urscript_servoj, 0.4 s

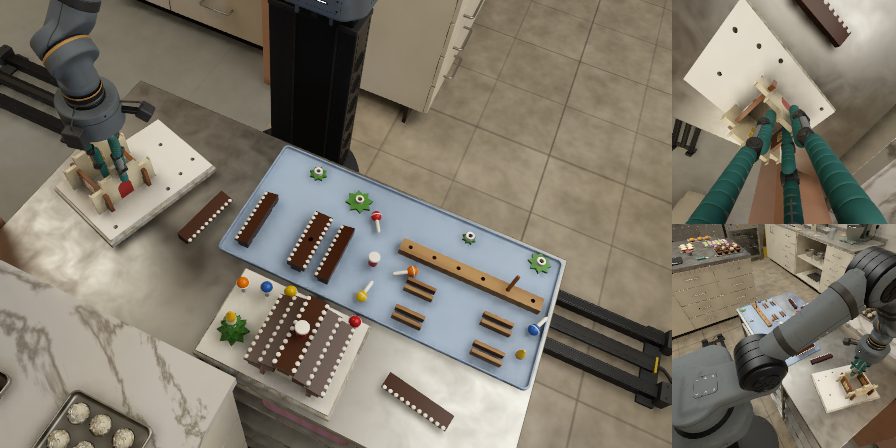R joints 11 -1 50 94 -10 41 -4, 615 -98 103, 0 1 -100, 29 96 1, 26. Torso joints 855. Base. Camera 1063 495 1008, -50 -15 -85, -42 90 8
servoj([0.1898, -0.0168, 0.8797, 1.6439, -0.1750, 0.7199, -0.0707])
rq_move(203)
set_torso([0.855])
set_base([0.000, 0.000, 0.0000])

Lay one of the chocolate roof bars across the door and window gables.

servoj([0.1895, -0.0166, 0.8773, 1.6467, -0.1750, 0.7188, -0.0699])
rq_move(196)
